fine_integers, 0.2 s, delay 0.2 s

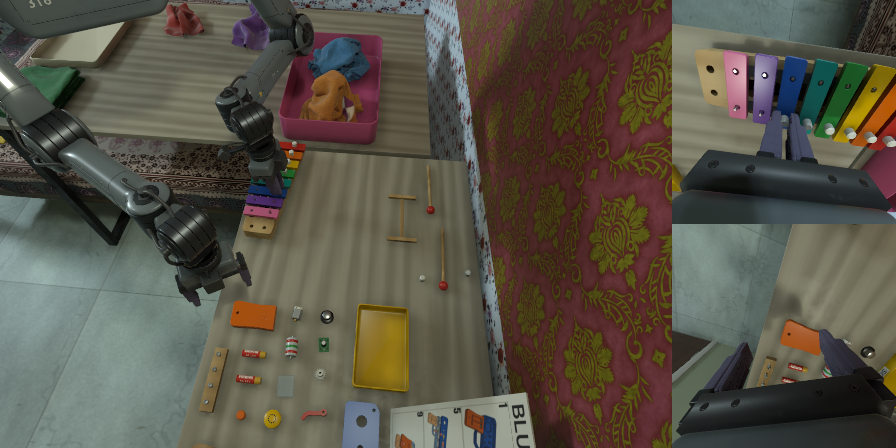R 533 32 905, 0 0 -100, 0 100 0, 94. L 299 224 864, 7 10 -99, -84 55 0, 12. Base. Camera 915 115 1618, -50 22 -84, 41 91 0
53276,3152,90513,0,-31414,0,9400,29947,22423,86427,-14470,26670,893,1183,0,0,0

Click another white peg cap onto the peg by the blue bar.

53291,3149,90521,-1,-31416,0,9400,30007,22498,86151,-14477,26651,905,4,-9,6,0
